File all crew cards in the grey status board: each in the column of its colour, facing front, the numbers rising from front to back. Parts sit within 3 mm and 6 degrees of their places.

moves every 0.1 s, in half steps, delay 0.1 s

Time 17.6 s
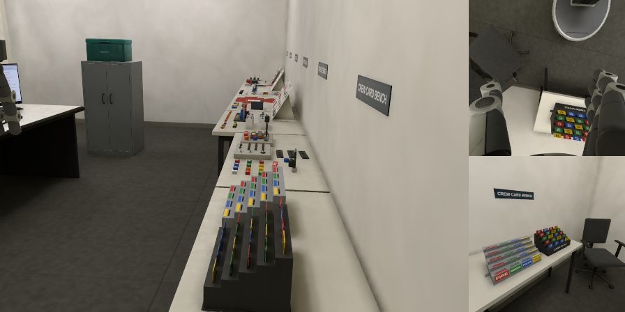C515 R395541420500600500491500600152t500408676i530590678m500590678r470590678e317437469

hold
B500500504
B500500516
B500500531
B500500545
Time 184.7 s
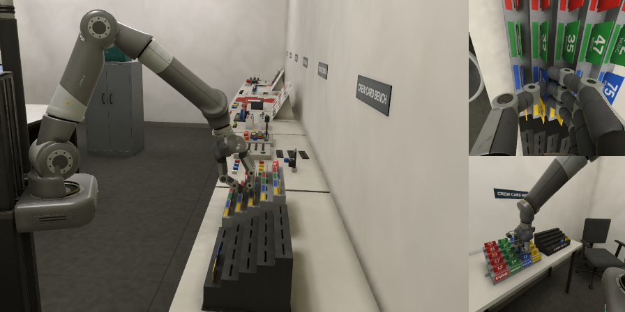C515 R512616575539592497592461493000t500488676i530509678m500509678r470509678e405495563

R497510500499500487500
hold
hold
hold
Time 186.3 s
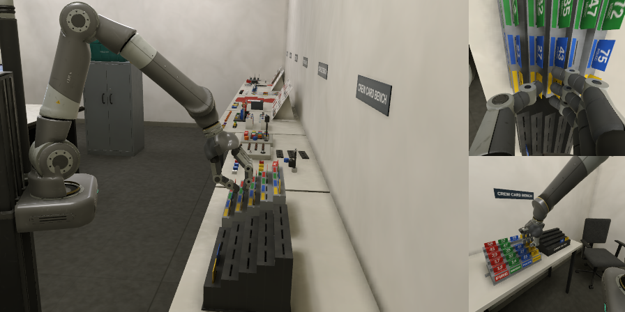C515 R509608555546589497589454493011t500481676i530516679m500516678r470516678e396491552

R480502395
R482502393
R480502392
R482502393
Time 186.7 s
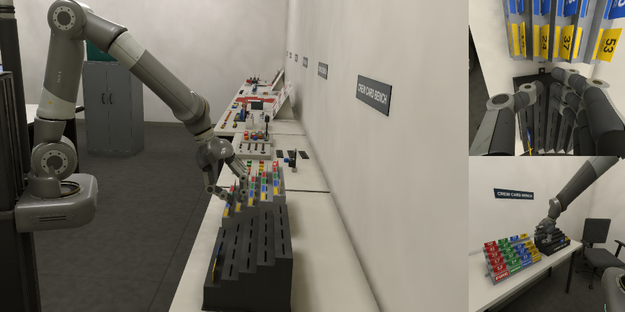C515 R504608531545589497589454493011t500481676i530516678m500516678r470516678e393490546

R482504393
R482504393
R482502393
R480504392
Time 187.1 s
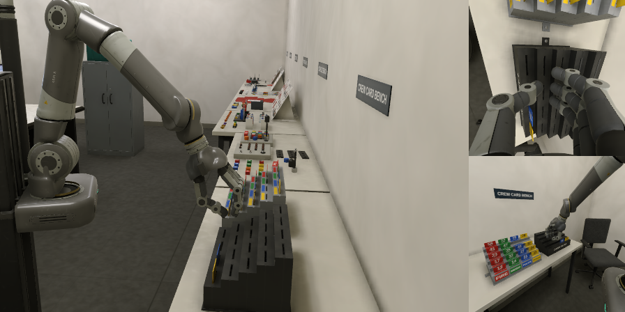C515 R500609508545589497589454493011t500481676i530516678m500516678r470516678e394490541

R480508392
R483512398
R485520415
R489530436
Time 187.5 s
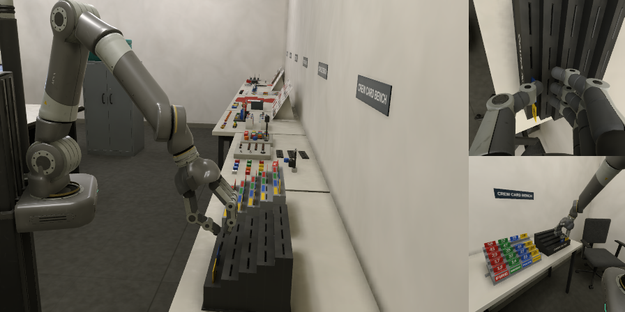C515 R496612486545589497589455493011t500481676i530516678m500516678r470516678e401492536

R495536466
R497540489e530510494
R497536500
R499528501
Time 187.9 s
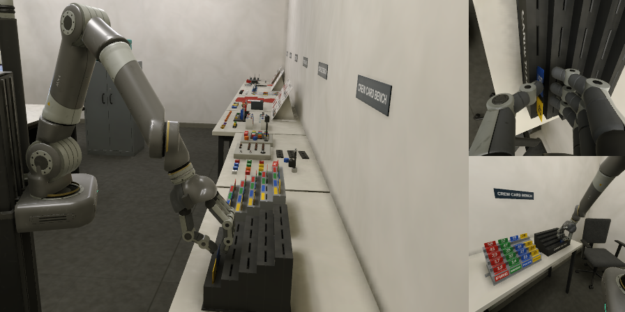C515 R495620481545589497589455493011t500481676i530516678m500516678r470516678e408495533

R499516499
R500504500
hold
hold
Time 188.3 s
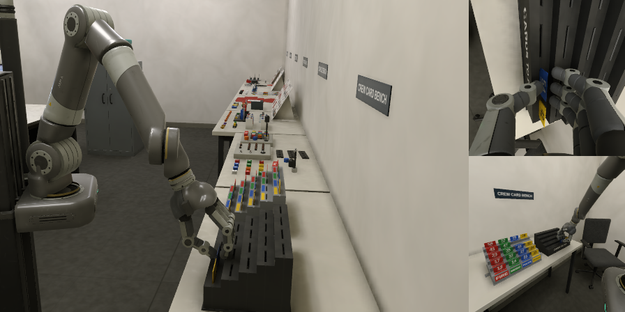C515 R495622481545589496589455493011t500481676i530516678m500516678r470516678e409495533

R500502500t500505500i500497500m500496500r500496500
R500504500i500496500
Rt500505500i500496500m500496500r500495500
Rt500505500i500496500m500495500r500495500
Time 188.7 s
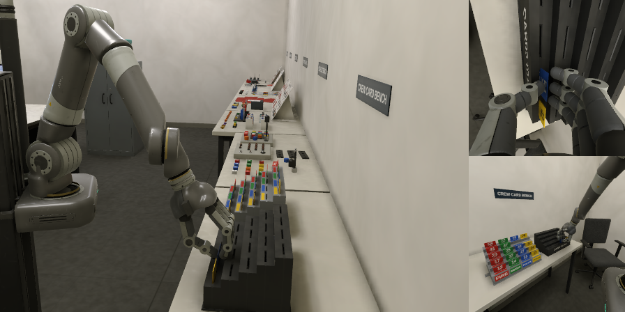C515 R495622481546589496589454493006t500485676i530513678m500514678r470514678e409495533

Rt500501500i500496501m500494500r500494500
R500502500500500503500t500500499i500496500r500493499
R501496501501500510500t500503499i500500499m500498499r500497499
R504488502502500517500t500507497i500499498m500497498r500497498
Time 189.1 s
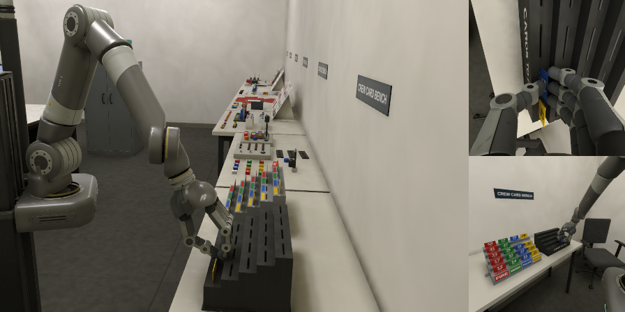C515 R495622481543590497590457493001t500485676i530510678m500510679r470510679e409495533

R506476500502500526500t500508497i500499499m500498498
R506468500503500533500t500508497i500497499r500497498
R507462499502500531500i500496499m500497499
R504456499501500527500t500507497m500496499r500497499
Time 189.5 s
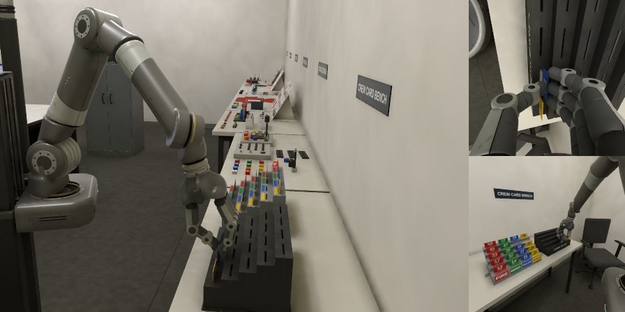C515 R496615481523597498597476492000t500488675i530510677m500510677r470510677e415497538

R503444500501500516500t500508497i500496499r500496499
R504438507
R511442529t500509496m500496498
R521450557t500510496i500495498m500495498r500495498
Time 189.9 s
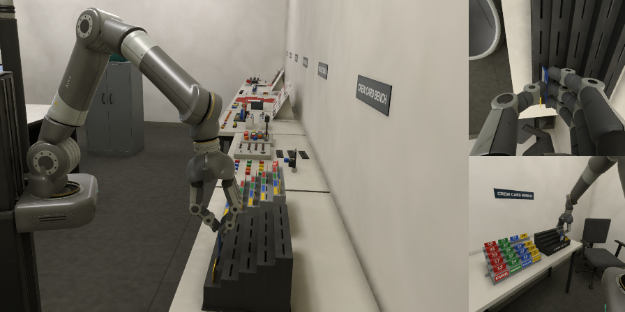C515 R497603484517598499598483492000t500489675i530509677m500509678r470509678e413496540

R533464582
R537472594
R538480599
R540482600
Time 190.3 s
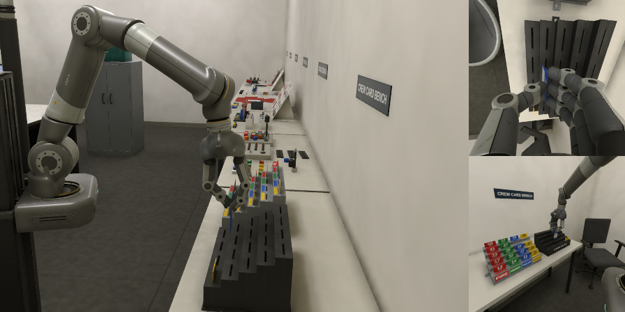C515 R505596504517599498598483492000t500489675i530509677m500509677r470509677e409495545

R540484600
R538486601
R537486600
R540484600
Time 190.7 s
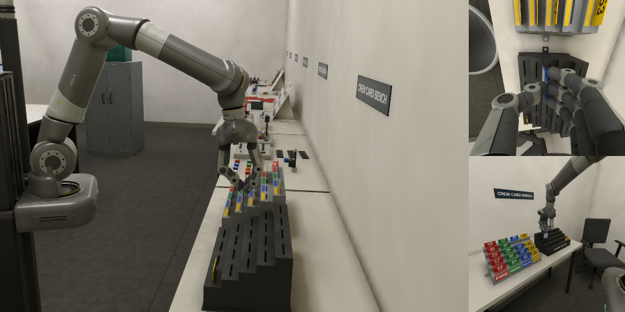C515 R514593526517599498598483492000t500489675i530509677m500509677r470509677e411495551

R540486600
R538486601
R537486600e524518540
R538486599
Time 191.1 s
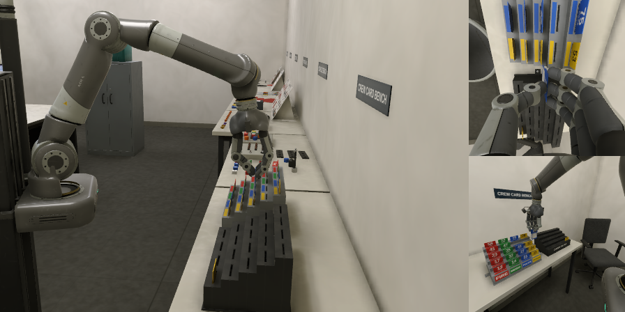C515 R522589549516599498598483492000t500489675i530509677m500509677r470509677e415498559

R538490601
R539496596
R532510580
R524522560
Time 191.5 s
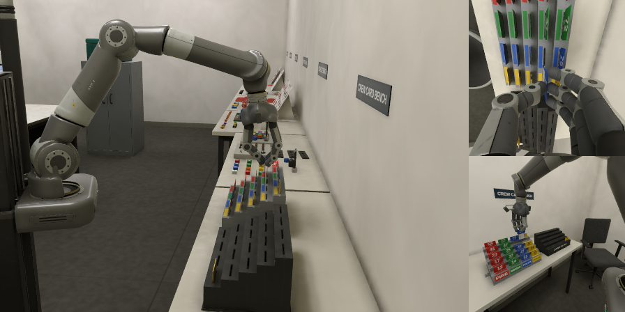C515 R530589569516599498598484492000t500489675i530509677m500509677r470509677e422504567

R510524531
R504522510
R500514500
hold
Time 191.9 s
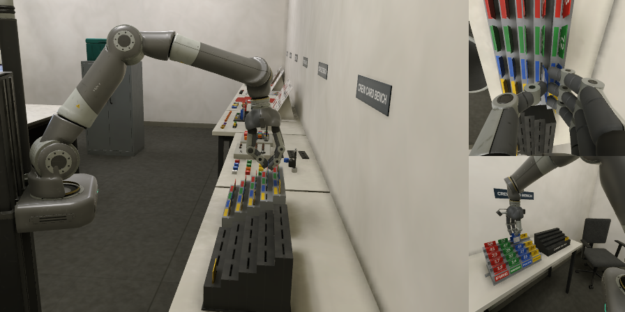C515 R532594574517599498598483492000t500489675i530509677m500509677r470509677e424506569

hold
hold
R499502501
R496506501
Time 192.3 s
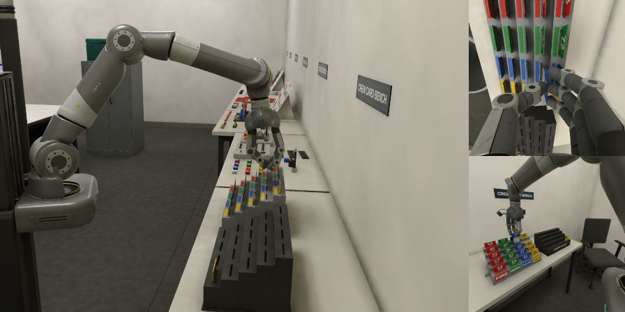C515 R532594574517599499598483492000t500489675i530509677m500509677r470509677e423506569

R497510500
R500514500
R500522500500500497500
R500528500499500493500
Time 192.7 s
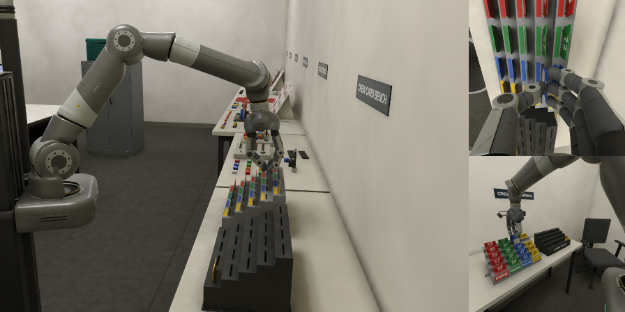C515 R531597574518598499598482492000t500489675i530509677m500509677r470509677e423506569

R497530500498500486500
R497530500498500477500
R496528498499500473500
R496526498498500472500
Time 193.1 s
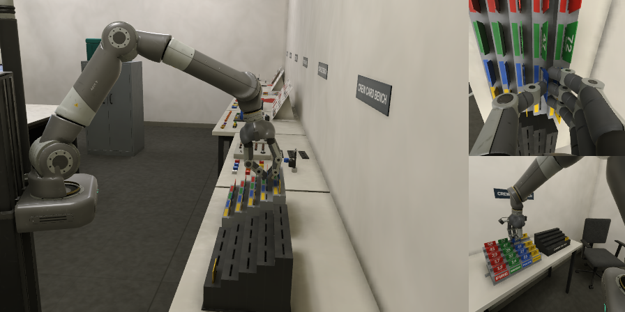C515 R531604574532595498595468493000t500489675i530509677m500509678r470509678e417502570

R497522500498500474500
R496516501499500482500m500494497
R499510499500500489500
hold
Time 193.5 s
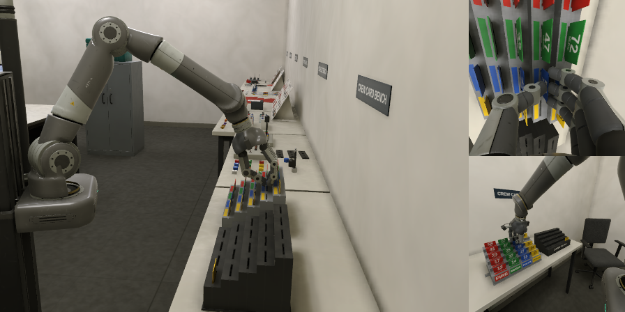C515 R531608574545589497589455493000t500489675i530510678m500510678r470510678e413500570

R501500501499500499500
hold
hold
R501500499t500507497i500496498m500495498r500496498
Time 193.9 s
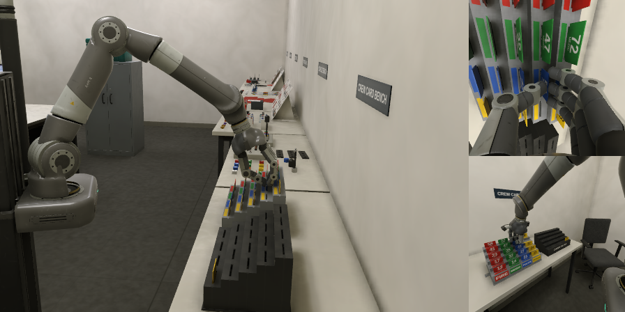C515 R531608574545589496589455493000t500489675i530510678m500510678r470510678e412500570

R501498499t500502499i500498499m500498499r500499499
R501496499t500499500i500501500m500501500r500501500
R501494499t500498500i500502500m500502500r500502500
R500488500t500497500i500503500m500503500r500503500
R499478499t500496500i500504500m500504500r500504500
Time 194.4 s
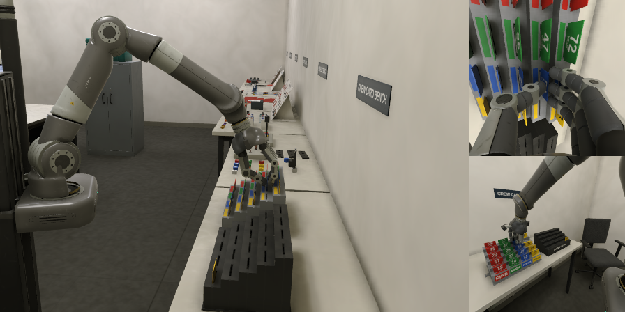C515 R531606574545589496589455493003t500486676i530512678m500512678r470512678e412500570

R495470486t500495500i500504500m500504500r500504500
R488468467
R480476439
R471488414
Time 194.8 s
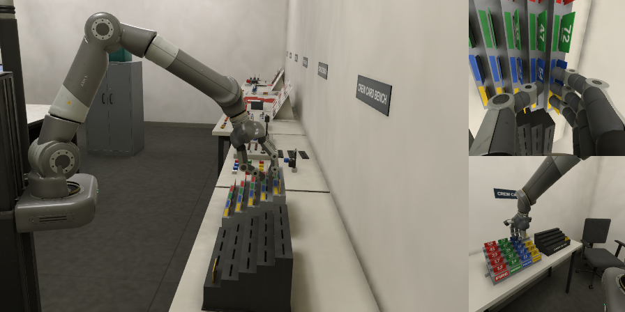C515 R529600566546589496589454493011t500482676i530516678m500516678r470516678e408497564

R467500402
R466508397
R466510400
R467510399
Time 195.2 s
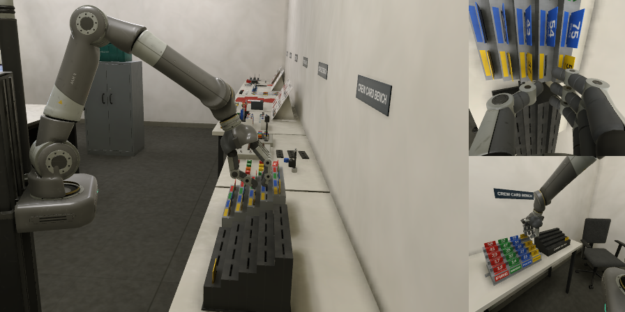C515 R521601544546589497589454493011t500481676i530516678m500516678r470516678e402493554

R466512397
R466512397
R466512400
R466510400
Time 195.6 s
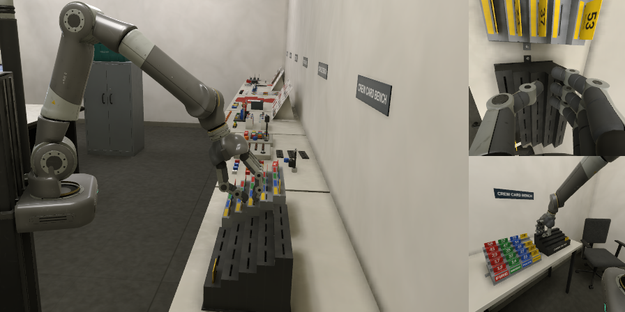C515 R514603521546589497589454493011t500481676i530516678m500516678r470516678e400492547

R466510397
R467510396
R467512399
R466512400
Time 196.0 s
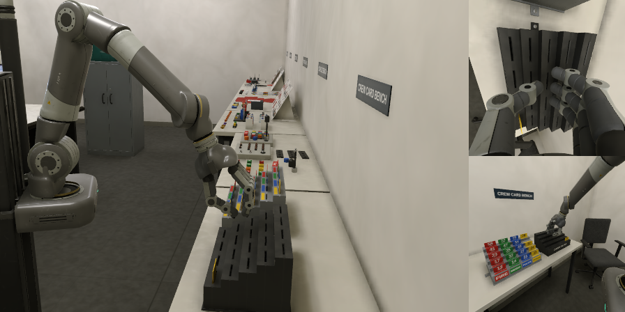C515 R506606498546589497589454493011t500481676i530516678m500516678r470516678e401492541

R466512400
R466512397
R467516399e532512473
R469520403
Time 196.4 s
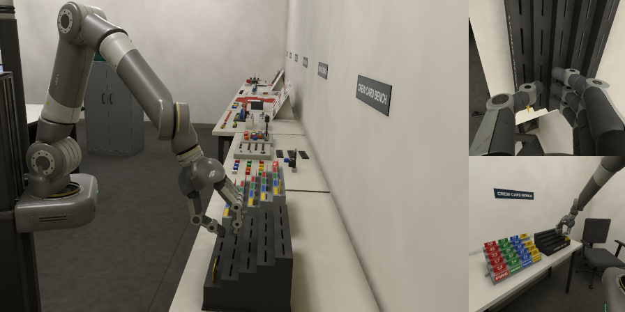C515 R498609476545589497589454493011t500481676i530516678m500516678r470516678e406494534

R474526420
R479534440
R488540467
R496542490
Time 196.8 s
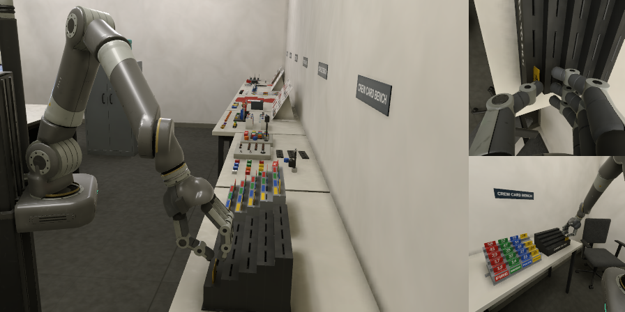C515 R494616462545589497589455493011t500481676i530516678m500516678r470516678e412497528

R500536500
R500526500
R499514501
hold
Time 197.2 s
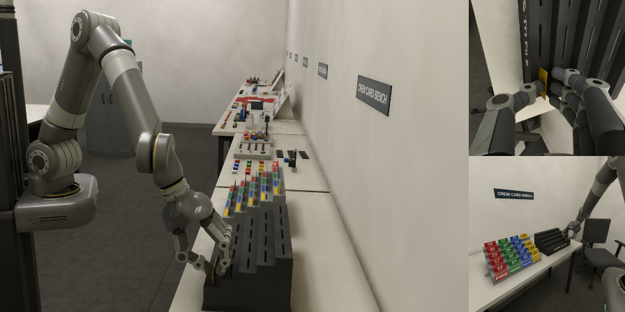C515 R494622462545589496589455493011t500481676i530516678m500516678r470516678e415499526

hold
R500500500
Rt500504500i500496500m500496500r500496500
R500502500t500505500i500495500m500495500r500495500
R500502500t500505500i500495500r500495500
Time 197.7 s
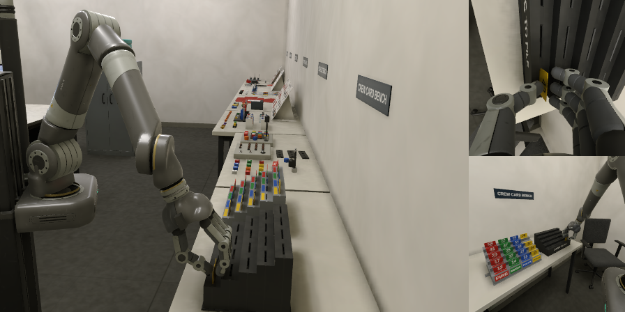C515 R494622462545589496589454493006t500484676i530514678m500514678r470514678e415499526

R500502500t500505500i500495500m500495500r500495500
Rt500505500i500495500m500495500r500495500
Rt500501500i500498500m500498500r500499500
R500498500501500501500t500504498i500498499m500499499r500498499
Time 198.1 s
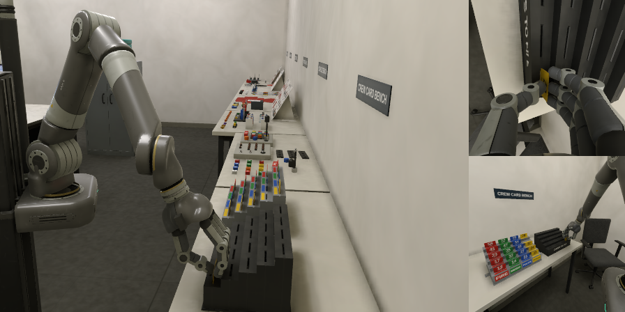C515 R494623462545589496589455493000t500486677i530510679m500510679r470510679e415499526

R503492500501500510500t500509496i500497498m500497498r500496498
R506484500501500518500t500512494i500495497m500495497r500495497
R507476502502500526500t500511495
R506468500503500530500t500511495i500494498m500495498r500494498
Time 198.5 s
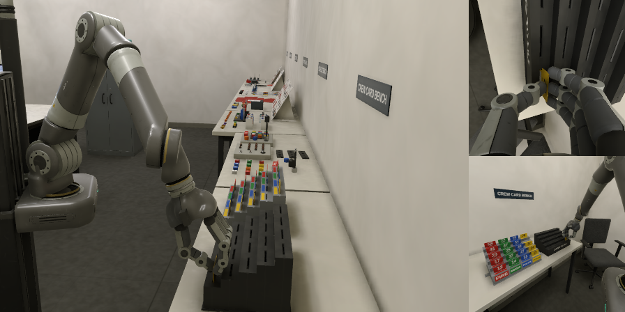C515 R494619463534594498594466493000t500488675i530509677m500509677r470509677e419500529

R506462497502500531500
R504456499501500527500
R503448500501500516500i500495498r500495498
R503444506
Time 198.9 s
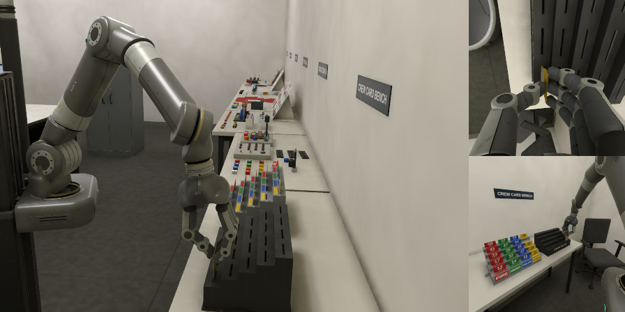C515 R495610462517599499598483492000t500488675i530509677m500509677r470508678e423502532

R511450526
R521462551
R530472579
R536478593
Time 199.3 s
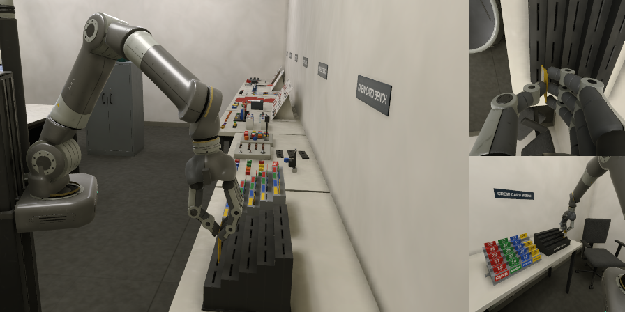C515 R499601473517599499598483492000t500488675i530508677m500509677r470508677e419499537

R538480599
R540484600
R538484601
R538484601e498498538
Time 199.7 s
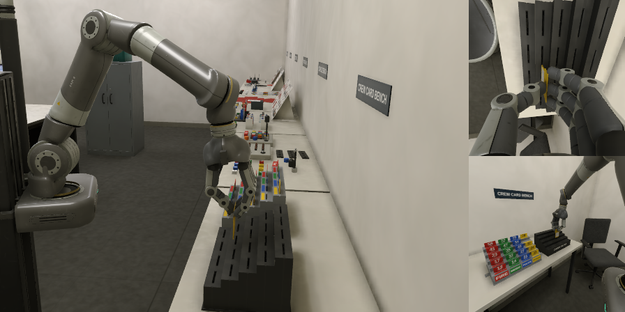C515 R507597495517599499598483492000t500488675i530508677m500509677r470508677e416497544

R538484599
R540486600
R538486599
R538486599
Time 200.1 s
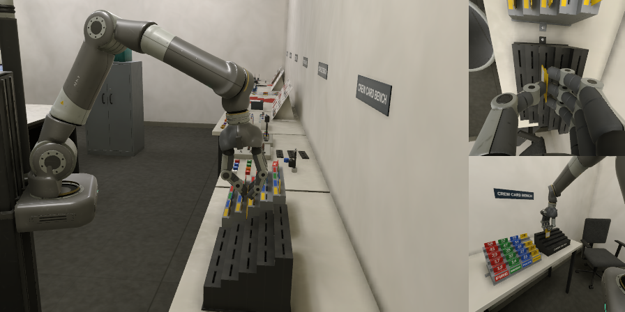C515 R516593517516599499598484492000t500488675i530508677m500509677r470508677e416498552

R538486601
R537484600
R538486599
R537492597
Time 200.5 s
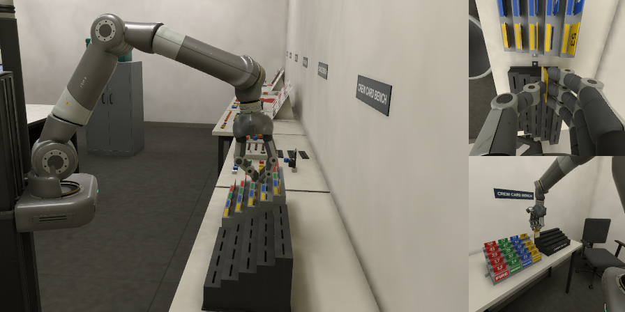C515 R524590540516599499598484492000t500488675i530508677m500509677r470508677e419500559

R533500584
R525508564
R513516537
R505520514
